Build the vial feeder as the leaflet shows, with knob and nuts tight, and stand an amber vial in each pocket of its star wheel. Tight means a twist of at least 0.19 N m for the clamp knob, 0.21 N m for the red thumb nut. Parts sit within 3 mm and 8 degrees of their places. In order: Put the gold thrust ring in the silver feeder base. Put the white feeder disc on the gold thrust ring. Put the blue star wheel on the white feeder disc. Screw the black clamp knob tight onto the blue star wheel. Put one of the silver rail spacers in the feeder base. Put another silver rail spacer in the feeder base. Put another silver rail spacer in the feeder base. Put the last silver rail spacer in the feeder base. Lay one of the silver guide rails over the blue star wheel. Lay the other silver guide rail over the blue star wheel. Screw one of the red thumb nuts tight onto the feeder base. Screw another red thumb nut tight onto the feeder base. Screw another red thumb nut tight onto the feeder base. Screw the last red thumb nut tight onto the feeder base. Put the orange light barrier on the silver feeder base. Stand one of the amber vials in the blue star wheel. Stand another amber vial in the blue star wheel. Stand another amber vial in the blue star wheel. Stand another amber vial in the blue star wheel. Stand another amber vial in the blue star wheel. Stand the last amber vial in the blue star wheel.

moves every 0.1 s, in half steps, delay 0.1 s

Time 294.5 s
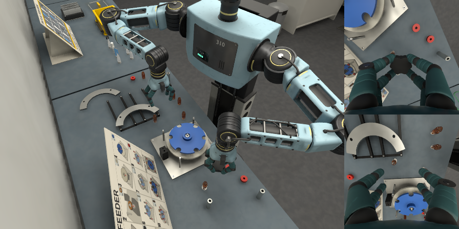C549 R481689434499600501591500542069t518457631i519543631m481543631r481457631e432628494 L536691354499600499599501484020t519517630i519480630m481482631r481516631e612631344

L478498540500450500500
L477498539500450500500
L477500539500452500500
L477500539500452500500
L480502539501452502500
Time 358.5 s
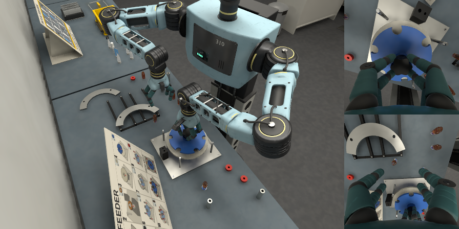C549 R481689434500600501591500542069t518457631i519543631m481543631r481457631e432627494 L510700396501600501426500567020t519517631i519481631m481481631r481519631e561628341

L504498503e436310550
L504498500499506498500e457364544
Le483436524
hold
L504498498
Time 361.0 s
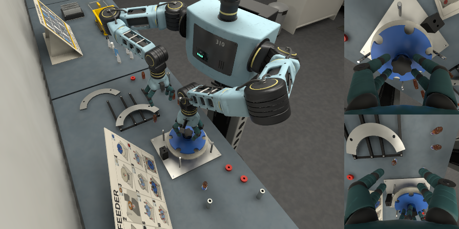C549 R481689434500600501591500542069t518457631i519543631m481543631r481457631e432627494 L510700396501600501403500525044t519530631i519470631m481470631r481530631e553602348

L500500500500350500500e496500502
L501498502500350500500e498502501
L503498501500350500500e498502501
L503498501500350500500e498502501
L503498501500350500500e498502501
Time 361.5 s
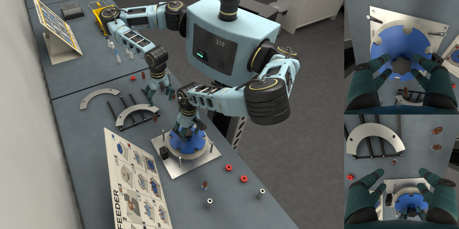C549 R481689434500600501591500542069t518457631i519543631m481543631r481457631e432627494 L510700395499600501428500431044t519530631i519470631m481470631r481530631e552602348

L503498501500350500500e500502500
L501500502500350500500e500502500
L501500502500350500500e500504500
L501500502500350500500e500504500
L501500502500350500500e502502499
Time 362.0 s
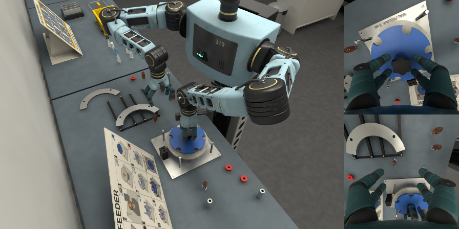C549 R481689434500600501591500542069t518457631i519543631m481543631r481457631e432627494 L511700396499600500521500402044t519530631i519470631m481470631r481530631e552602348

L503498501500350500500e501502497
L502498499500350500500e501500497
L502498499500350500500e503500496
L503500501500350500500e504500498
L503500501501350502500e504500498
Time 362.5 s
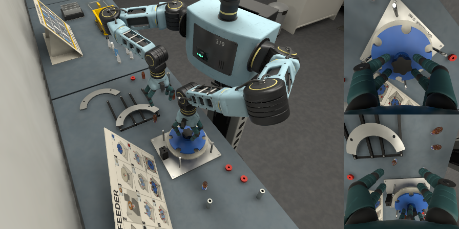C549 R481689434499600501591500542069t518457631i519543631m481543631r481457631e432627494 L510700396500600499590500457044t519530631i519470631m481470631r481530631e552602348

L503500501501350502500e504500498
L503500501500350500500e502500499
L504500503500350500500e502502499
L504500503500350500500e502502499
L503500501500364500500e502500499
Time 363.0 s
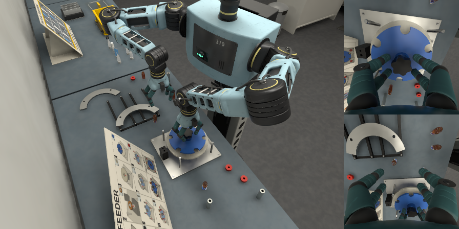C549 R481689434500600501591500542069t518457631i519543631m481543631r481457631e432627494 L510700397501600499578500563044t519530631i519470631m481470631r481530631e552602347

L503500501500404500500
hold
hold
hold
hold
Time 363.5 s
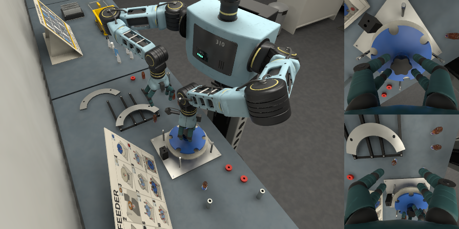C549 R481689434499600501591500542069t518457631i519543631m481543631r481457631e432627494 L510700397501600500527500596044t519530631i519470631m481470631r481530631e553602347

hold
Lt500495500i500505500m500505500r500495500
hold
Lt500495500i500505500m500505500r500495500
Lt500495500i500506500m500505500r500495500
Lt500495500i500506500m500505500r500495500
Lt500495500i500506500m500505500r500495500
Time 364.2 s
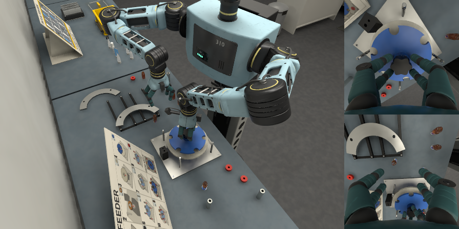C549 R481689434500600501591500542069t518457631i519543631m481543631r481457631e432627494 L510700397501600500527500596033t519524631i519475631m481475631r481525631e553602347

Lt500495500i500506500m500505500r500495500
Lt500495500i500506500m500505500r500495500
Lt500495500i500501500m500505500r500495500
Lt500499499i500502499m500502499r500499499
Lt500496498i500508497m500506498r500494498
Lt500494498i500512496m500510497r500492497
Lt500494498i500511497m500509497
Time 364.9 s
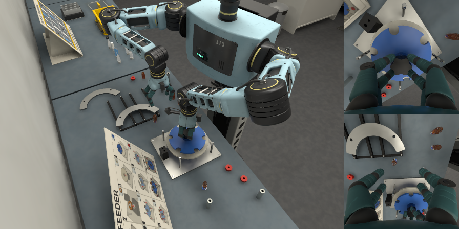C549 R481689434500600501591500542069t518457631i519543631m481543631r481457631e432627494 L510700397501600500527500596021t519518631i519481631m481480631r481518631e553602347

Li500509497
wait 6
L503498501500520500500
L503498501500542500500
L503498501500560500500
L503498501500568500500
L503498501501570502500
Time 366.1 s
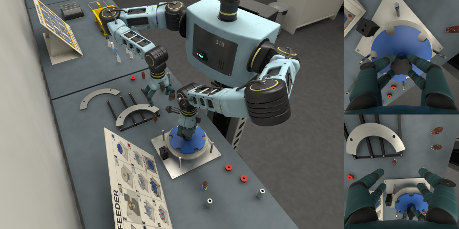C549 R481689434500600501591500542069t518457631i519543631m481543631r481457631e432627494 L510700397501600500542500591020t519518631i519481631m481481631r481518631e553602347

L503498501501572502500e500498500
L502498499501572502500e499496503
L502498499500572500500
L503498501500572500500
L501498502500570500500
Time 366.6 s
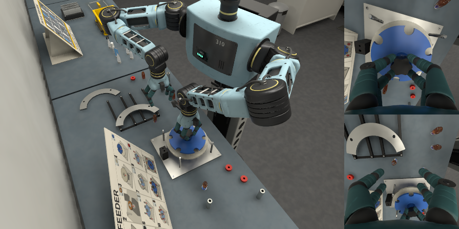C549 R481689434499600501591500542069t518457631i519543631m481543631r481457631e432627494 L510700397500600500577500564020t519518631i519481631m481481631r481518631e553602347

L503498501500570500500
L503496501500570500500
L503496501500572500500e499496503
L503498501500572500500
L503498501500572500500
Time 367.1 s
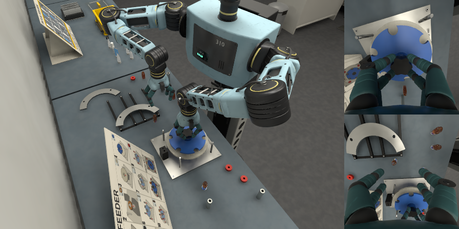C549 R481689434500600501591500542069t518457631i519543631m481543631r481457631e432627494 L510700397500600499599500516020t519518631i519481631m481481631r481518631e553603347

L503498501500572500500
L503498501500572500500
L503500501500486500500e500500500
hold
Lt499497499i500511497m500506498r500489497
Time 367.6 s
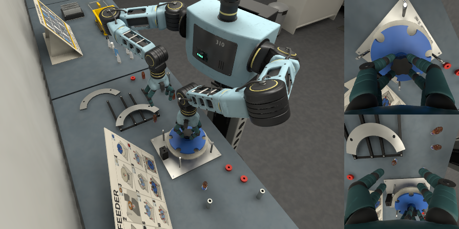C549 R481689434500600501591500542069t518457631i519543631m481543631r481457631e432627494 L511700396500600499597500475020t519516630i519480631m481483631r481520631e552602347

Lr500492498
hold
Lt500492497i500511496m500512496r500491496
L503498501500500500500t500488495i500517493m500519493r500484493
L501498502500502500500t500486495i500519492m500521492r500482492
Lr500483493
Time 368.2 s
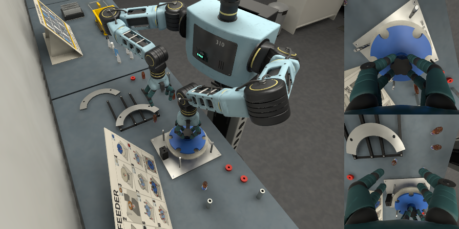C549 R481689434500600501591500542069t518457631i519543631m481543631r481457631e432627494 L511700397500600499600500493019t518518631i519482631m481480631r481517630e552602348

L504498503500502500500
L502498504500502500500i500519492
L502498504500502500500
hold
hold
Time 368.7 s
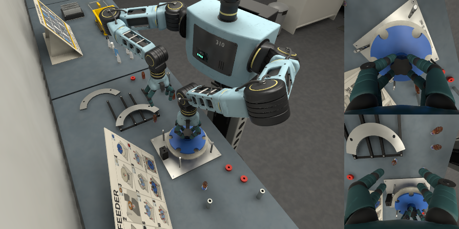C549 R481689434500600501591500542069t518457631i519543631m481543631r481457631e432627494 L511700397500600499600500491019t518517630i519482631m481481631r481517630e552602348

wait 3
L503498501500502500500
L503498501500504500500
L503498501500506500500
L503498501500506500500
hold
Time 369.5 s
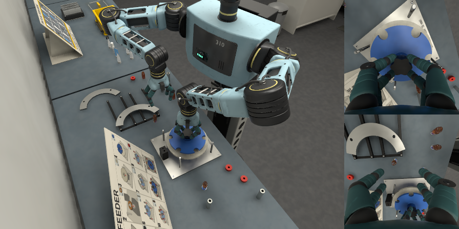C549 R481689434500600501591500542069t518457631i519543631m481543631r481457631e432627494 L511700397500600499599500488019t518517630i519482631m481482631r481517631e552602348

hold
L504498503500502500500
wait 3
L504498503500502500500t500489496i500520492r500482492
L504498503500504500500
L503498501500506500500
L503498501500508500500
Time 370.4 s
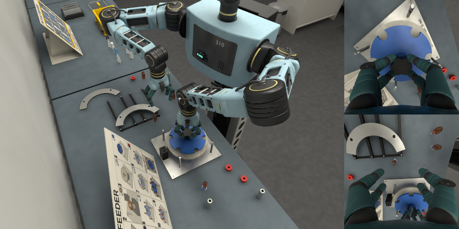C549 R481689434500600501591500542069t518457631i519543631m481543631r481457631e432627494 L511700397500600499599500486019t519517630i519482631m481482631r481517631e552602348

hold
hold
hold
hold
L503498501500504500500
L503498501500506500500
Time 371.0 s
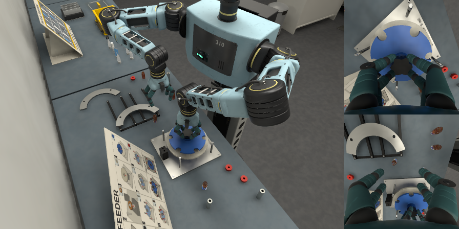C549 R481689434500600501591500542069t518457631i519543631m481543631r481457631e432627494 L511700397500600499599500483019t519517630i519482631m481482631r481518631e552602347

L503498501500508500500
L504500500500508500500
Lm500518493r500480492
hold
L504498500500504500500
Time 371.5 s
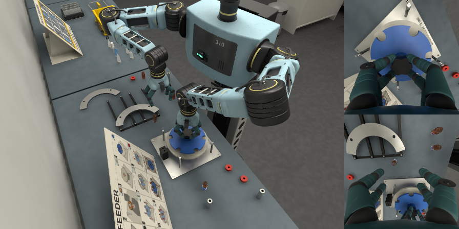C549 R481689434500600501591500542069t518457631i519543631m481543631r481457631e432627494 L511700397500600499598500480019t519516630i519481631m481483631r481518631e552602347

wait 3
Lt500495499i500511497m500509497r500489497
Lt500501500i500501500m500501500r500501500
Lt500502500i500498500m500498500r500502500
L503500501t500504500i500496500m500496500r500504500
Lt500511500i500490499m500489500r500510500
Lt499513500i500488499m500486499r500511500
Lt499510500i500491499m500490500
